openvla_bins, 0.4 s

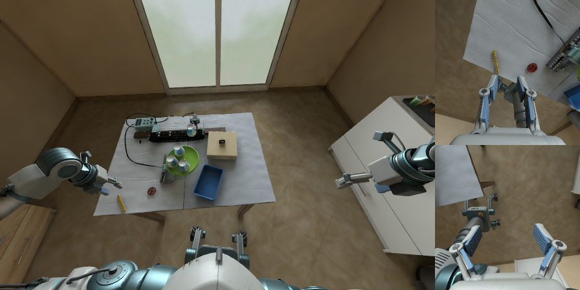R 397 119 420, 0 54 84, 100 8 -5, 96. L -404 165 569, 0 53 85, 87 -42 27, 38. Base. Head 6 57. Camera 712, 0 -54 -84

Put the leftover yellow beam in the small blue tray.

129 128 128 128 128 128 255 111 160 144 129 115 107 89 128 128 128 128 128
